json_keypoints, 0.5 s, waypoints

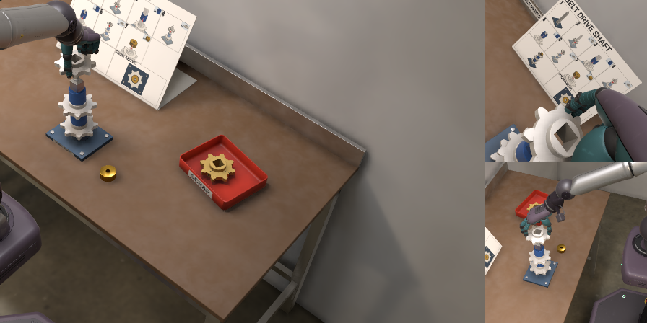R 507 136 271, 0 0 -100, 94 33 0, 75, tips 15 3 124, 24 90 126, 7 96 125, -10 43 56, -22 42 51. Camera -409 -765 1320, 63 28 -73, 54 -83 15
{"arm": {"points": [507.5, 136.8, 390.6, 462.3, 120.7, 270.8, 551.6, 152.2, 270.3], "thumb": [15.3, 3.5, 124.4], "index": [23.5, 90.4, 125.8], "middle": [6.5, 96.0, 125.3], "ring": [-10.2, 42.6, 56.1], "little": [-22.1, 42.0, 51.0]}}

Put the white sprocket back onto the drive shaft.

{"arm": {"points": [507.8, 135.1, 379.2, 469.9, 122.8, 259.2, 545.1, 148.6, 259.1], "thumb": [16.2, 25.0, 123.9], "index": [25.0, 81.3, 126.3], "middle": [5.1, 83.6, 124.2], "ring": [-10.5, 42.1, 55.9], "little": [-21.7, 42.1, 51.0]}}
